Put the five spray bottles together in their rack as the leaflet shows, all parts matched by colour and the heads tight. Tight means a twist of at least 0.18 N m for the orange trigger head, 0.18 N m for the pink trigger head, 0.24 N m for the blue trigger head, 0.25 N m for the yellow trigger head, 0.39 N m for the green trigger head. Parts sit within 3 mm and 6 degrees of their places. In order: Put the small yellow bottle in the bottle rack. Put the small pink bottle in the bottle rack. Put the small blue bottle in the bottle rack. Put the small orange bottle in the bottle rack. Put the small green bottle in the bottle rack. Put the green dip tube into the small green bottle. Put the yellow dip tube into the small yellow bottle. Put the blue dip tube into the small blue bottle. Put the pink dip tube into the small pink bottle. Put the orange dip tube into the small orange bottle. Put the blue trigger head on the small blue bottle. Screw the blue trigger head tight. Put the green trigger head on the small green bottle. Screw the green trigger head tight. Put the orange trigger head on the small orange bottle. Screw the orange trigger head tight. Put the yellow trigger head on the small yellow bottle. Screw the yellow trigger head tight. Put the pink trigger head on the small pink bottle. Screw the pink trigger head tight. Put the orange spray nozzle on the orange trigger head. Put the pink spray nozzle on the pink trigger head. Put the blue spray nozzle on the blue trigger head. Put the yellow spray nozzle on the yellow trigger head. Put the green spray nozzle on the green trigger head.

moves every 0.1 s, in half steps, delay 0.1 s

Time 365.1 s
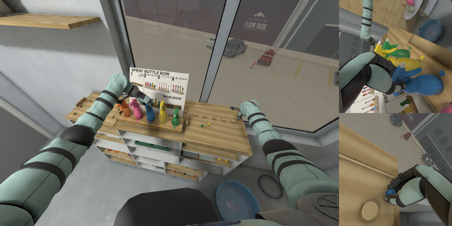C547 R627657383500600500565500576009t513527605i520549606m505550606e599599293 L472620373509594533403500525010t513473604i518451605m503450605e429586298 E494545

L498496496t505464479m501514493
Li497525487
Rm499493497
hold
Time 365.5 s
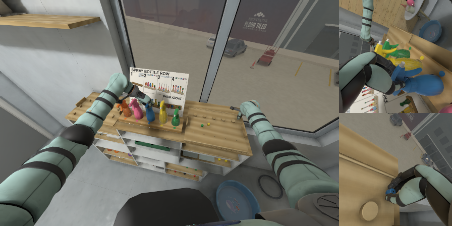C547 R627657383500600500565500576008t513528605i520549605m506550606e599599293 L472620373509594532403500525009t513472604i518451605m505450605e429586298 E494545

R498494498
R498486498
R498476496
R494464486500500498500
